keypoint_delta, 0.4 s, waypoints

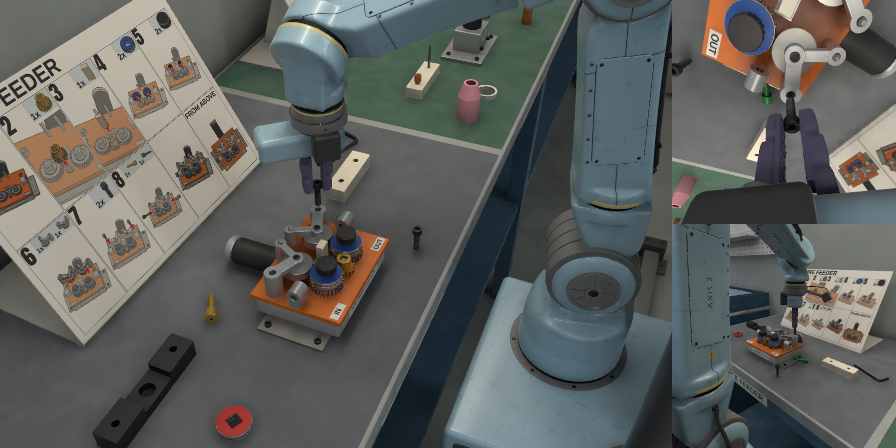R -33 579 744, 0 100 0, -96 0 -26, 12. Camera 698, -2 66 75, 100 3 0

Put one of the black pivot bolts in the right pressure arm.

R500506500488500497512500503
